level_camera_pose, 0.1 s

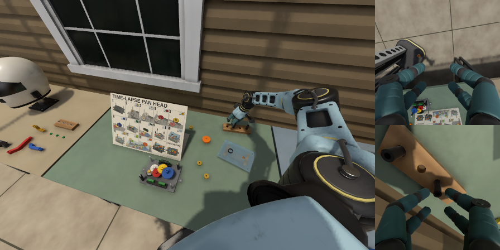R 288 615 582, -14 97 19, -82 -1 -58, 24, tips 19 -20 131, 19 20 131, -19 20 131, -19 -20 131. L -500 303 -155, 0 100 0, -91 0 42, 40, tips 19 28 131, 19 -28 131, -19 -28 131, -19 27 131. Base. Head -30 48. Camera 675, 0 74 67, 100 0 0
R572654396486597519418499442024t500500500i500500500m500500500r500500500 L375576211500600500409500542040t500500500i500500500m500500500r500500500 B500500500 E500500

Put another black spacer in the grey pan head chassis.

R572654396486597519418500442022t500502500i500497500m500498500r500502500 Lr500501500
